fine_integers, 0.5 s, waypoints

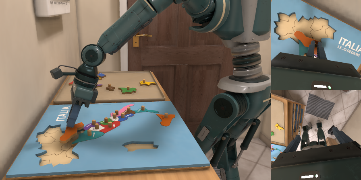R 331 -120 331, 0 0 -100, 0 -100 0, 110. L 41 780 54, 12 35 -93, 94 -34 -1, 10. Base. Camera -607 1014 375, 77 -55 -32, -59 -81 0
33149,-12001,33113,-31413,4,3,11000,4076,78004,5432,-23638,-16471,-4513,1049,0,0,0

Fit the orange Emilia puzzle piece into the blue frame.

33140,-11986,33133,-31410,9,8,11000,3907,78005,4987,-23635,-16470,-4512,0,-47,27,1
